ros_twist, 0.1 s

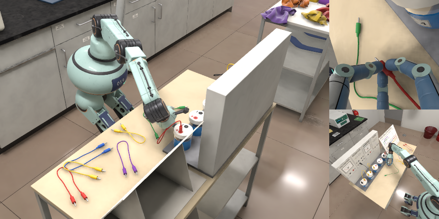R 494 -275 38, -10 69 -72, 10 -71 -69, 8, tips 0 -11 143, 12 4 144, -12 4 144. Base. Camera 1004 -1303 984, -37 70 -61, 88 48 2

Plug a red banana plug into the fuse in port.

twist: {linear: {x: -0.004, y: -0.004, z: 0.037}, angular: {x: -0.03, y: 0.03, z: -0.09}}
gripper: {position: 0.000}
thumb: {thumb_x: 0.000, thumb_y: 0.000, thumb_z: 0.000}
index: {index_x: 0.000, index_y: 0.000, index_z: 0.000}
middle: {middle_x: 0.000, middle_y: 0.000, middle_z: 0.000}
cmd_vel: {linear: {x: 0.000, y: 0.000}, angular: {z: 0.00}}
